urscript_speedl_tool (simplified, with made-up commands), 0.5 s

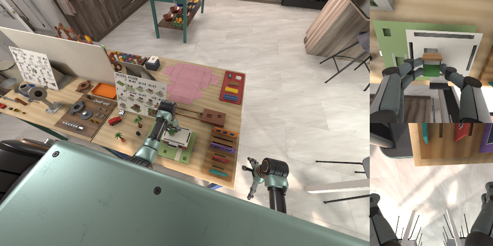R 351 770 110, 0 100 0, 30 0 96, 126, tips 0 -102 126, 12 101 129, -12 101 130. L -82 749 392, 0 100 0, 95 0 -30, 30, tips 0 24 145, 12 -23 146, -12 -23 147. Base. Camera 888, 0 86 51, 100 0 0

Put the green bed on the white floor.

right: speedl(in_tool([0.001, 0.000, 0.000, 0.00, 0.00, 0.00]), a=5)
right: rq_move(0)
right: set_thumb([0.000, 0.000, 0.000])
right: set_index([0.000, 0.000, 0.000])
right: set_middle([0.000, 0.000, 0.000])
left: speedl(in_tool([0.012, -0.010, 0.032, 0.00, -0.02, 0.00]), a=5)
left: rq_move(224)
left: set_thumb([0.000, 0.000, 0.000])
left: set_index([0.000, 0.000, 0.000])
left: set_middle([0.000, 0.000, 0.000])
set_base([0.000, 0.000, 0.000])
